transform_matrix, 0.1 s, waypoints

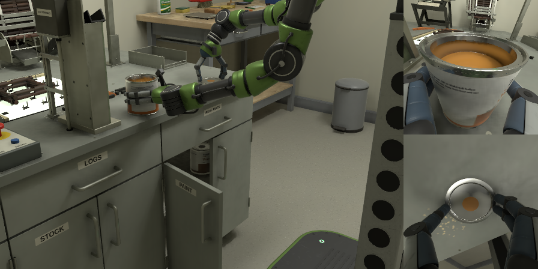R 710 -151 818, 0 -1 -100, -50 -87 1, 80, tips 0 -48 145, 12 49 147, -12 49 147. L 666 292 860, 99 0 -17, -1 -100 0, 96, tips 0 57 146, 12 -55 147, -12 -56 147. Camera -420 1313 1310, 58 -72 -38, -78 -63 0
right matrix: 0.867 -0.499 -0.003 0.710 -0.499 -0.867 -0.009 -0.151 0.002 0.009 -1.000 0.818; gripper: 0.080; thumb: 0.000 -0.048 0.145; index: 0.012 0.049 0.147; middle: -0.012 0.049 0.147
left matrix: 0.167 -0.005 0.986 0.666 -0.006 -1.000 -0.004 0.292 0.986 -0.005 -0.167 0.860; gripper: 0.096; thumb: 0.000 0.057 0.146; index: 0.012 -0.055 0.147; middle: -0.012 -0.056 0.147

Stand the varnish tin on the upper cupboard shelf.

right matrix: 0.871 -0.491 0.001 0.709 -0.491 -0.871 -0.007 -0.148 0.004 0.006 -1.000 0.825; gripper: 0.065; thumb: 0.000 -0.029 0.143; index: 0.012 0.032 0.146; middle: -0.012 0.032 0.146
left matrix: 0.174 0.003 0.985 0.667 0.003 -1.000 0.002 0.287 0.985 0.002 -0.175 0.869; gripper: 0.082; thumb: 0.000 0.021 0.143; index: 0.012 -0.023 0.146; middle: -0.012 -0.023 0.145
